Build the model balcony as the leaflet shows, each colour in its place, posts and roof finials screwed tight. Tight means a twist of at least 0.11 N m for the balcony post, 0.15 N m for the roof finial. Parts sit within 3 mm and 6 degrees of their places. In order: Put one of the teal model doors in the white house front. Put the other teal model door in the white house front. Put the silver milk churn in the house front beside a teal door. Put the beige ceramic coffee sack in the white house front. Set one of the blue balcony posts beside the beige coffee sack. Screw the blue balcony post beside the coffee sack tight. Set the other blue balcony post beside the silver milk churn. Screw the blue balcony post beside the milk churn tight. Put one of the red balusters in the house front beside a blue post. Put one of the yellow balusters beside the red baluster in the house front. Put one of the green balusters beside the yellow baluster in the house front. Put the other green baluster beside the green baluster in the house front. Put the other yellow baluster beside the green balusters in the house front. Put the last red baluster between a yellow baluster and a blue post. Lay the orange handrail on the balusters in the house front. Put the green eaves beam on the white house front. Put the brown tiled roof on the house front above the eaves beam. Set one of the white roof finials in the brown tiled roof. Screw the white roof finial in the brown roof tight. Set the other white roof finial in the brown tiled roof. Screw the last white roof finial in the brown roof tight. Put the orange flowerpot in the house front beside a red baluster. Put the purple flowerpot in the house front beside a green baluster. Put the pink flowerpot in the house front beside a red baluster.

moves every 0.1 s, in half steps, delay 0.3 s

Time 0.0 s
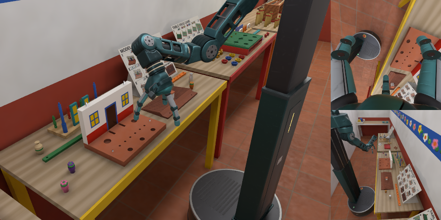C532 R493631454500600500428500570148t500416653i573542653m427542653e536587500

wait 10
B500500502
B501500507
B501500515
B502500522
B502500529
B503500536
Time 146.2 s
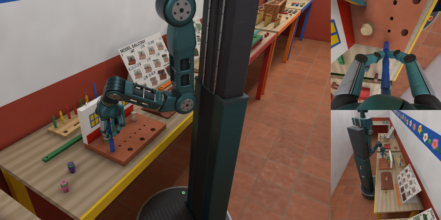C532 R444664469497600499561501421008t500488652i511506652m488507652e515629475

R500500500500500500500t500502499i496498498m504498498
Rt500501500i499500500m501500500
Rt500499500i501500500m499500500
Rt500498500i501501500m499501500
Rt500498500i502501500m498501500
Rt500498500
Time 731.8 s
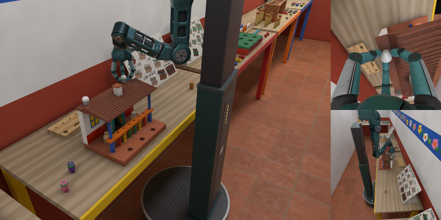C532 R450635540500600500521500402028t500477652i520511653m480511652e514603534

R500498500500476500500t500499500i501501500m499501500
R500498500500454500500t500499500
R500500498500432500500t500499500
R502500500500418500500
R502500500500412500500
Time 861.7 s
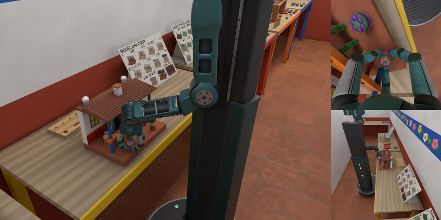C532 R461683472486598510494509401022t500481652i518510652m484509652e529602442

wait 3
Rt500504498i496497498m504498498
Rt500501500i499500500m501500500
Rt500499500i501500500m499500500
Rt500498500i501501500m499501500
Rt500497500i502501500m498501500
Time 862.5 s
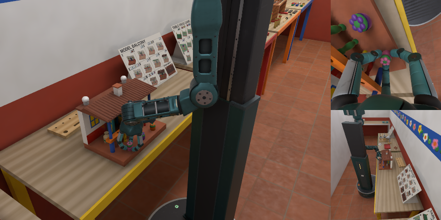C532 R461683472486599510494509401023t500481652i518511652m483510653e529602442

Rt500497500i502501500m498501500
Rt500496500i504502500m495503500
Ri505503500m496502500
Ri505503500
hold
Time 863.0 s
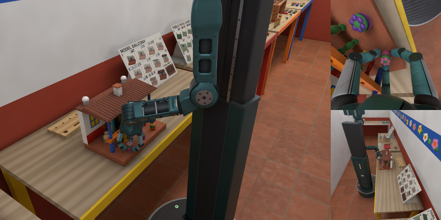C532 R461683472486599510494509401029t500477653i520512652m481511653e529602442

Rt500496500i507504501m497502500
R500498500i507504501
R500496500i507504501
hold
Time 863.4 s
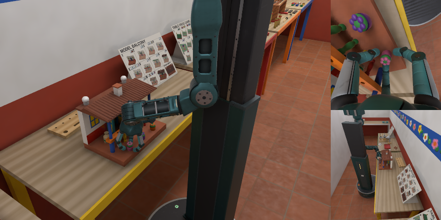C532 R461683472486599510494509401036t500475653i524514652m478513653e529602442

Ri499499500
Ri495497500
hold
R500496500
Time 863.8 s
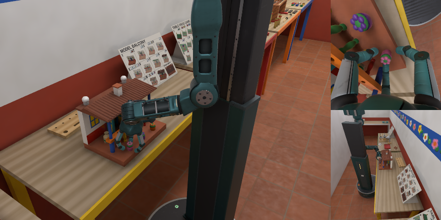C532 R461682472486599510494509401046t500471653i531518653m475514653e529602442

R502486498500500502500
R502474498502500504500
R502462498503498506500
R503456486504492504500
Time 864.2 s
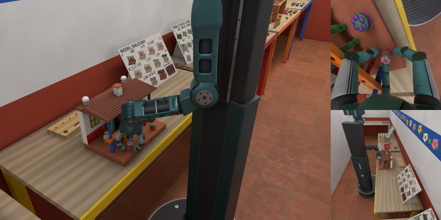C532 R461682472486598510494509401042t500471653i526515653m475514653e530602442

R502458462504484500500
R502464440502480498500
R501474428500480496500
R500478422500478496500
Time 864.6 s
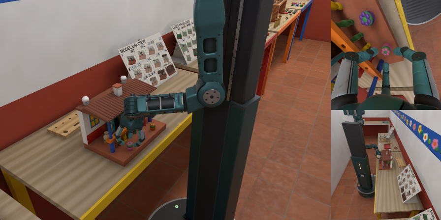C532 R462673469482598512498512401042t500471653i526515653m475514653e535602442

R500476420499478494500
R500474420497478494500t500495500i504502500m495503500
R496474420497478494500t500491500i508504500m492505500
R498474422497478494500t500496500i503502500m496502500
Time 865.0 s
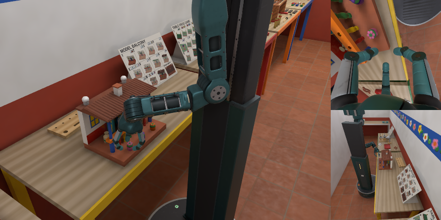C532 R462668456483598511512513402042t500471653i526515653m475514653e537601447

R499476426497478494500t500494500i506503500m494503500
R499478434498480496500t500497500i503502500m497502500
R500480444500484496500t500492500i507504500m493504500
R500484458500488496500t500497500i503502500m497502500
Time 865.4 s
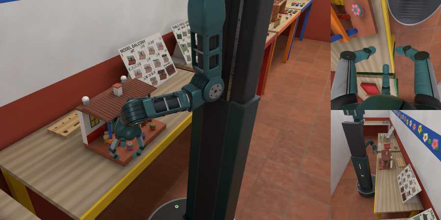C532 R462661437485599507530511405055t500464653i531518653m469518653e533602450

R501490470t500493500i506504500m494504500
R500494482498496498500t500490500i509505500m491505500
R499498492t500485500i513508500m487508500
Rt500483500i515509500m485509500
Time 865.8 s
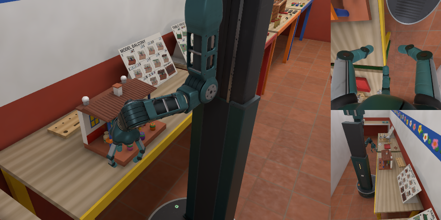C532 R462657426487599506541511409067t500458653i536521653m464521653e528602449

Rt500482499i516509499m484509499
Rt500482499i516509499m484509499
Rt500485500i516509499m484509499
Rt500487501i515509500m485509500
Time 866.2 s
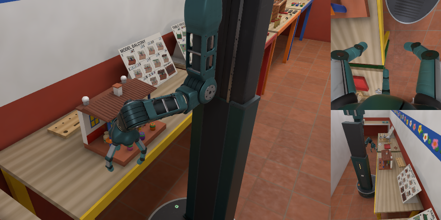C532 R462657424488599505542510410101t500440653i551529653m449529653e527602448

hold
Rt500493500
hold
Rt500498499
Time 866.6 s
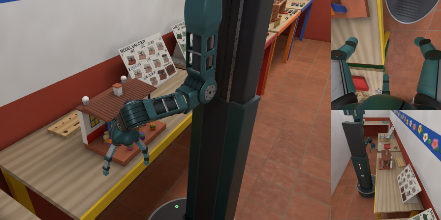C532 R462657424488599505542510410146t500420653i571541652m429541653e527602448

hold
hold
hold
hold
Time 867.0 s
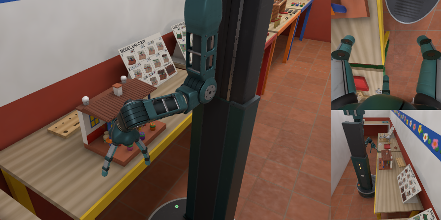C532 R462657424488599505542510410148t500415653i573542652m427542653e527602448

hold
hold
hold
hold
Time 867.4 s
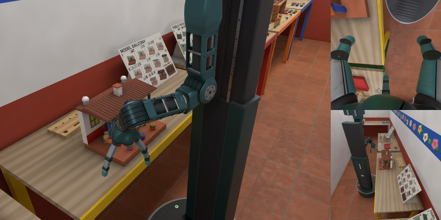C532 R462657424488599505542510410148t500416652i573542652m427542653e527602448

hold
hold
hold
hold
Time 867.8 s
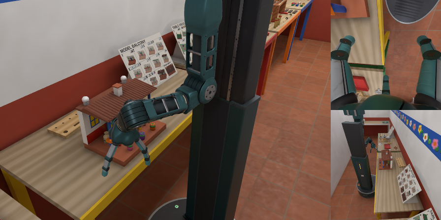C532 R462657424488599505542510410148t500416652i573542652m427542653e527602448

done
